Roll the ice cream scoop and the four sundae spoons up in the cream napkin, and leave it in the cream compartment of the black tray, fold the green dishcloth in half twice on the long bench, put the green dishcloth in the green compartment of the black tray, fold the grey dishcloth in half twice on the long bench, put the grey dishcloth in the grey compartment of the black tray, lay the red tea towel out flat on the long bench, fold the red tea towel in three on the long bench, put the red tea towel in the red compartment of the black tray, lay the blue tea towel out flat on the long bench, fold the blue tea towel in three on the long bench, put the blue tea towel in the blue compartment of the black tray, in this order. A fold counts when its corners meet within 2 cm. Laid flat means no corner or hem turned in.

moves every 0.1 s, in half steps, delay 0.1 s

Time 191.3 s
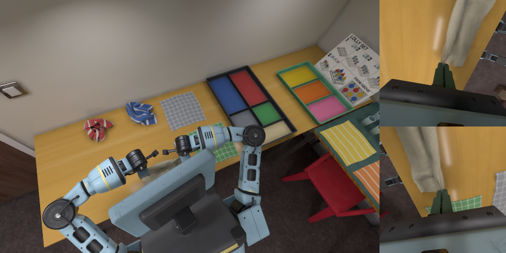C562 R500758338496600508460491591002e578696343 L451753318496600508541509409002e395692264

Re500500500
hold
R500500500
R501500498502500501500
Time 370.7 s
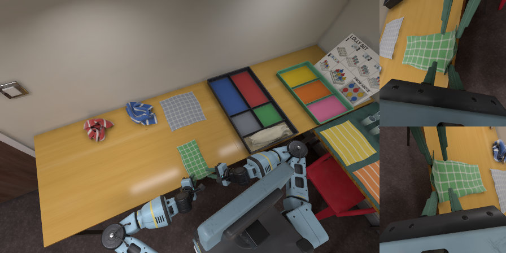C562 R536775322432569525467441574028e644732339 L517775314526569567533559426028e433736244

R500504496500500500495 L501506496500500500494
R500504496 L502504494
R501504496500500500494 L502504494500500500495
R503502497 L502504494
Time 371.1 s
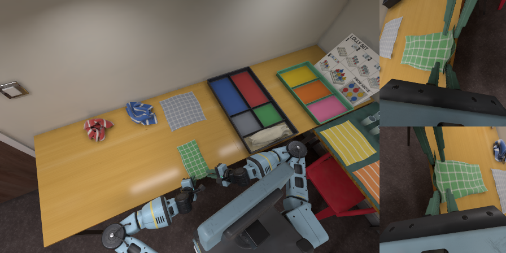C562 R537775321433569525467441574017e644732339 L518776313526569567533559426016e433737243

R503502497500500500497 L502504494500500500497
R502502494 L501502496
R502504494500500500497 L501504496500500500497
R502504494 L501504496
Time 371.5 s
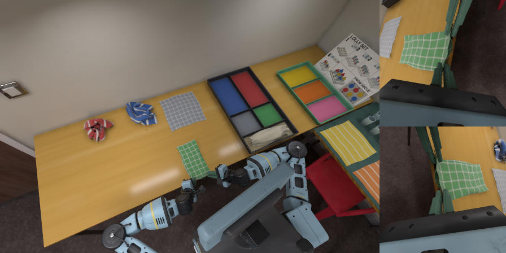C562 R537776320433569525467441574005e644733338 L518776312526569567533559426006e433737243

R501506496 L501504496
R501504498
R501502498498500499497 L501502498500500500497
hold
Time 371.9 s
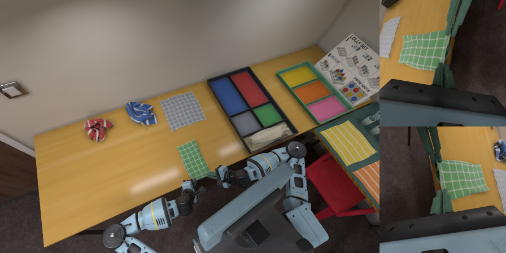C562 R537776319432569525467441573003e644734338 L518777312526569567533559426003e433738243

hold
hold
R501498503496500499500 L499494502496500499500
R502490505493500497500 L499486504493500497500
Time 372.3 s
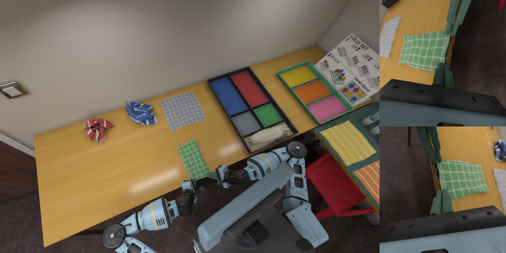C562 R537776319432569525467441574003e644734338 L518777311526569567533559426002e433738243

R502482507490500494500 L497480507489500496500e500470504
R498474510486500492500 L495476507485500494500
R496472511484500492500 L493474508484500492500
R493474512483500493500 L491474512484500492500
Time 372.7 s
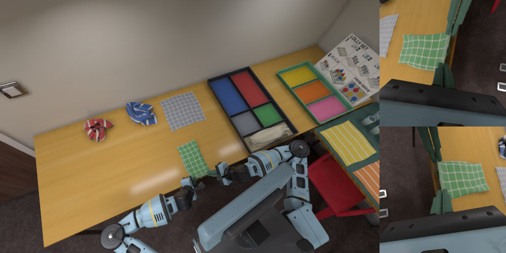C562 R537772321435574518465450579003e645729338 L518772313529574561535551421002e433733244

R492476514481500493500 L492474516481500493500
R495478518480500490500 L493476519479500492500
R495478519480500490500 L493478519479500492500
R493478519480500490500 L493480517479500492500
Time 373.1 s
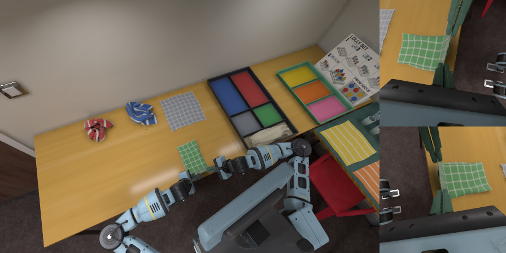C562 R536767324440580508462463585003e644724338 L516767316534580550538537415002e434728245

R493480519480500490500 L493480517480500490500
R491480518481500493500e482482502 L492480516482500491500
R492484514485500494500e487484501 L493482512485500494500
R495488509490500494500e490496503 L495486507489500496500
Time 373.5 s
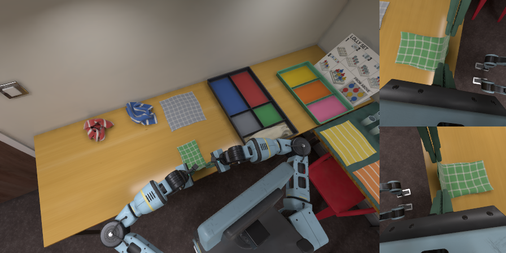C562 R534763328445584496460478589003e641721339 L515763320540584538540522411002e435726248

R498492506493502497500e493502502 L499492504
R499498502 L499498502498500499500
R500500500500500500500
hold
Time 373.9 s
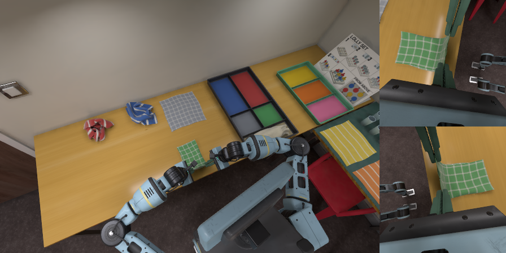C562 R533761329447584493460483590003e639720339 L514761321541584535540518410002e436725249

hold
B501500500
B509500500
B524500501
L498504506498500499500 B540500501
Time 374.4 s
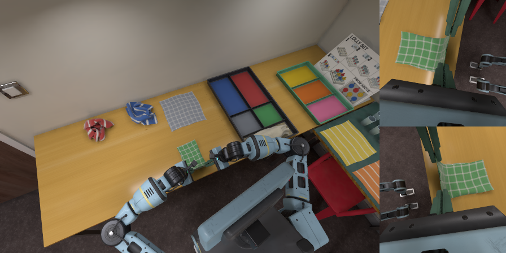C562 R533761329447584493460482590003e639720340 L514761321541584535540518410002e435725250

B550500501
B551500501
B545500501
B533500501
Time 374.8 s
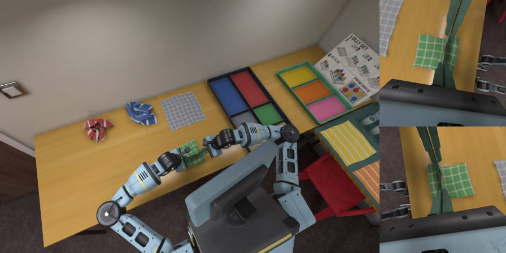C562 R524762348447584492460483590003e630720358 L505762340541585535540517410002e427725267

B516500500
hold
hold
hold
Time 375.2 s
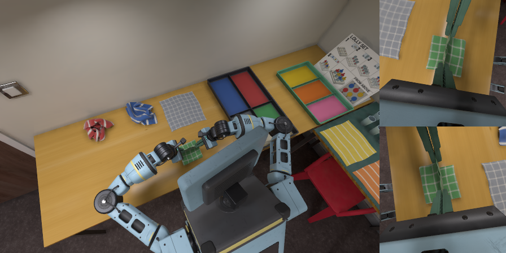C562 R521762357447584492459483590003e627720367 L501762348541585534540517410002e424725276

hold
hold
hold
hold
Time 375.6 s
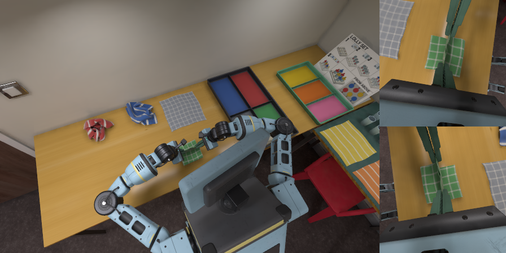C562 R521762356447584492460483590003e627720366 L502762347541584535540517410002e424725275

hold
R499504504494500498500 L499504504494500498500
R497506507487500495500 L498506506487500495500
R495510513481500493500 L496510509482500491500
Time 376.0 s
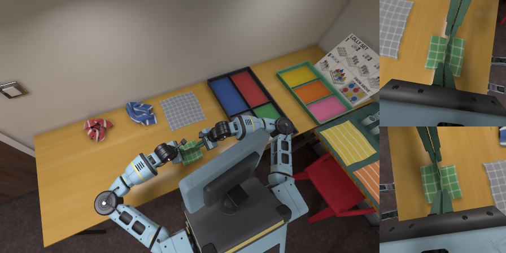C562 R521762356447585491460484590003e627721367 L502762347541585534541516410002e424725276

R495512518476500489500 L494514515476500489500
R495514518475500488500 L493516517475500488500
R494514515475500488500 L495516518474500490500
R495516513475500488500 L493516517474502490500
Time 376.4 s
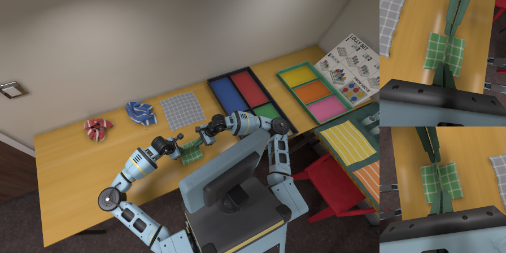C562 R520764359453585477459502591003e622724367 L501764350548586519541498409002e426728280

R495516513475500488500 L493516517473502487500
R494518515475500488500 L494516515473500487500
R494518515475500488500 L495516513474500490500
R495516513473500487500 L498518512474500490500
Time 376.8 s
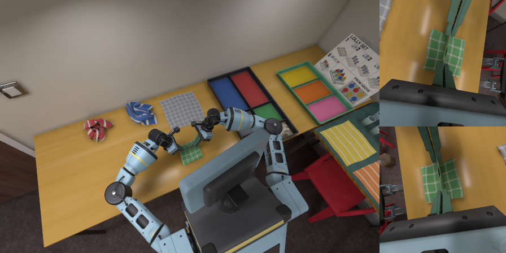C562 R519768362461583461460523589003e615728368 L499768354556583502539476411002e431731286

R496516511473500487500 L498520510474500490500
R494518510474500490500 L496520511474500490500
R494522510474500490500 L494520510475500488500
R496520511475500488500 L494520510475498488500
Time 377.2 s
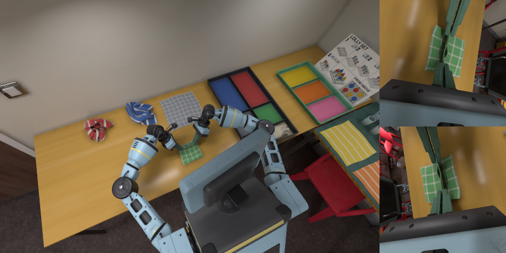C562 R517771365468577444463544582003e607732368 L499772356562577486536456418002e437735292

R496518509475500488500 L496520511474500490500
R497514507480500490500 L499516508479500492500
R499512504486500492500 L500510504485500494500
R499506502
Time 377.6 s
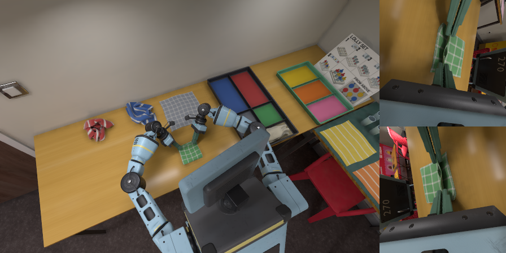C562 R517775367474567431467561572003e598737367 L498776358568568473532439428002e444739298

R500502500498500499500 L500502500498500499500
hold
hold
R501500496500500500514 L501498496500500500515
R503498493500500500515 L504496495
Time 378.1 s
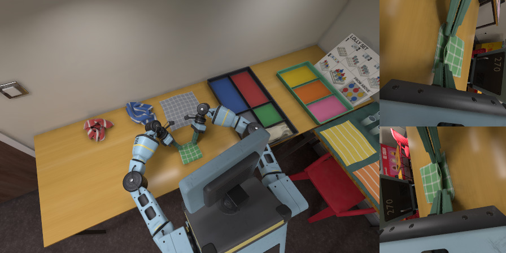C562 R517776367475566429468564570003e596737367 L498776359569566471531436430002e446739299

R503496493 L504494495
R504498495 L502496494
R504490501 L494490498
R506484511 L489484502
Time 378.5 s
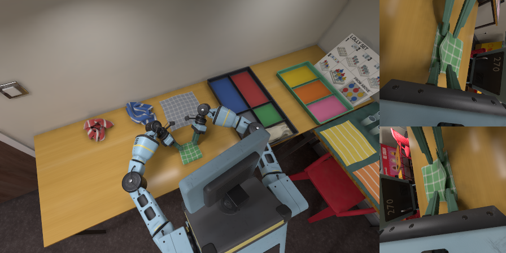C562 R517775366475566429468564570018e598737367 L498775357569566470531436430017e444739298

R507482516 L485482505
R507482516500500500505 L484482507500500500505
R504482517 L484484507
R506482517 L485486505
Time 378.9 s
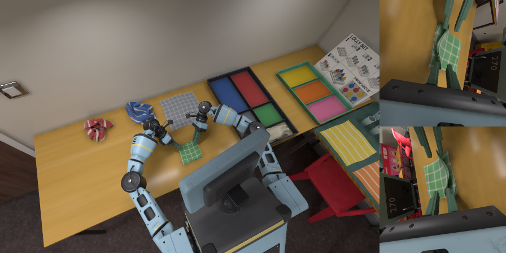C562 R519772369475566429468564570023e598735367 L495772358569566471531436430019e444737298

R507484516504496500500 L482486502503502503500
R509482514513490501507e498472499 L478482500507504509500
R513476516520486504500 L468476498512506518500
R517470522526482506506 L460468497517508522505
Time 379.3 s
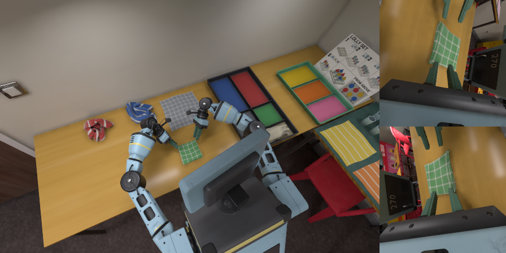C562 R520768372477569431466561572030e597732367 L491768359567569471532439428022e444734298

R516468525528478506500 L457464496518508524500e479452483
R512468524528478505505 L457464496518508524507e479452481
R504472517526478504500 L460466493517508522500
R499474513524476505500 L465470491514506518500
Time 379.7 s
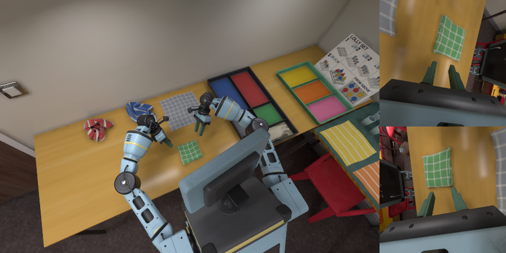C562 R523761377484581443452544576041e597724367 L482761358552583478537455419030e440725295

R495480507519472505500 L472474489509504516500
R495484502515470506500 L476478489506502513500
R493488502515470506500 L481480488506502513500
R491488501516470504504 L482480486506502513503
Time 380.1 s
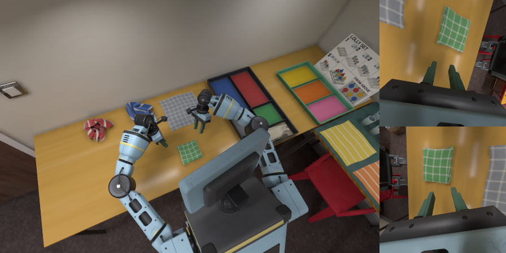C562 R523757379491588453436531570041e594719366 L476755356541590483539467414030e436719291

R488488498516468504500 L480480486506502513500
R487490495515468506500 L478480485506502513503
R486488497515470506500 L481478484506502513500
R484486496516470504500 L482478485504502512500
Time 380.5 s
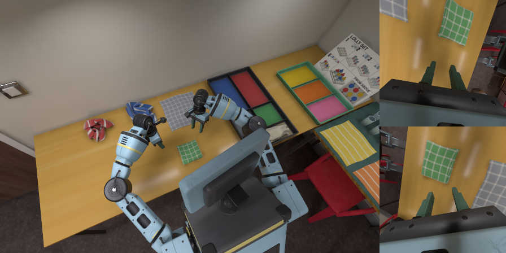C562 R520754378497593462420520556045e590716365 L471751353531594487541475412034e434715287

R484488496516468504500 L481478484504502512500
R484490496515468506504 L481478484506502513500
R483488493515470506500 L482478485506502513505
R483488493515470506500 L484478485506502513504
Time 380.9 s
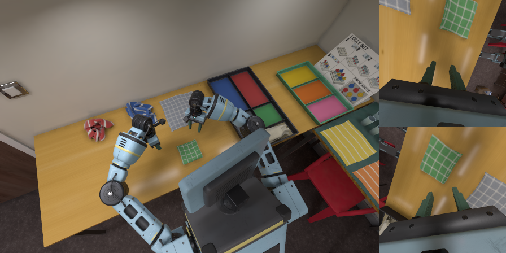C562 R517751378501596473408512537049e586713363 L467746349522597490542482411034e431711284

R482488495515468506500 L484480487506502513500
R482488495514468503500 L482480486506502513500
R483488493514470503500e490482492 L481480484504502512500
R485488494515470506504e498480495 L481480482505502510500
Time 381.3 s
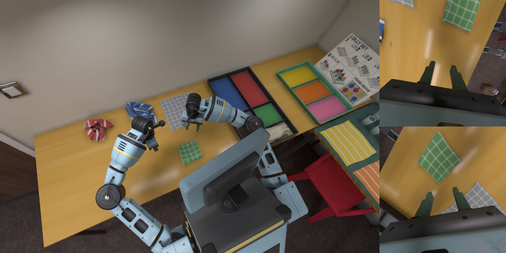C562 R513749376503599484401505515049e584710362 L464742346512599495542490410038e430708280

R484488496515470506500 L481478482506502511500
R484490496515470506500 L481478484506502513505
R489492496511474504500 L485482488505500510500
R493494497507482503500 L490488492502500507500
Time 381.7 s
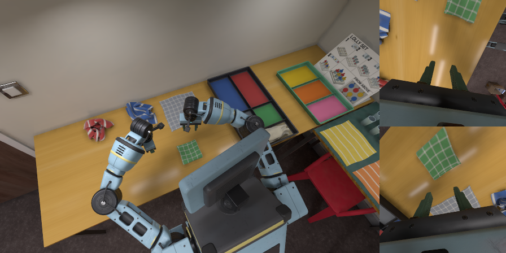C562 R510746375501600496400501493053e583707360 L459737342503600499541498409041e428705276

R496496500504492501500 L497494497500502504497
R498498499502498501500 L500498500
L500500500500500500500
hold
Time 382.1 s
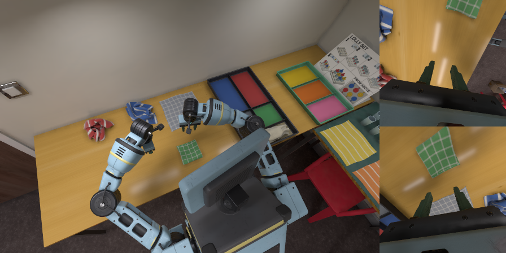C562 R509745375500600500401500484053e583706360 L458735341500600500540500408040e428704275

hold
hold
B495501500
B483502499
B468504499
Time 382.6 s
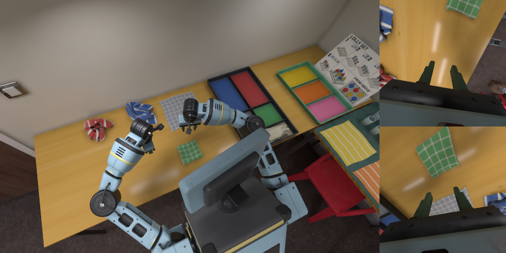C562 R509746375500600500401500485053e583706360 L458735341500600500541500409040e428704274

R503494493 B456506499
B451507499
B455507498
B467505498
